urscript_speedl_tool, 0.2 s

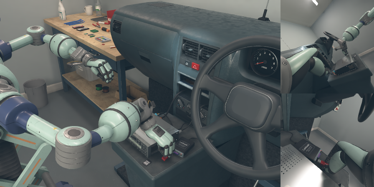R 86 692 757, 11 99 6, 75 -5 -66, 3, tips 15 32 124, 16 57 125, 7 44 66, -10 42 59. L -172 538 1102, 50 79 -36, -64 61 46, 0, tips 14 -45 123, 22 -52 126, 4 -50 125, -12 -51 122. Camera 713, -1 49 87, 100 2 0

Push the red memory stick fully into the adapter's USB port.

speedl(in_tool([0.002, 0.002, -0.006, -0.15, 0.03, -0.01]), a=5) # right
rq_move(243) # right
set_thumb([0.000, 0.000, 0.000]) # right
set_index([-0.005, 0.011, 0.000]) # right
set_middle([0.000, 0.000, 0.011]) # right
set_ring([0.000, -0.001, 0.006]) # right
speedl(in_tool([0.000, 0.000, 0.000, 0.00, 0.00, 0.00]), a=5) # left
rq_move(255) # left
set_thumb([0.000, 0.000, 0.000]) # left
set_index([0.000, 0.000, 0.000]) # left
set_middle([0.000, 0.000, 0.000]) # left
set_ring([0.000, 0.000, 0.000]) # left
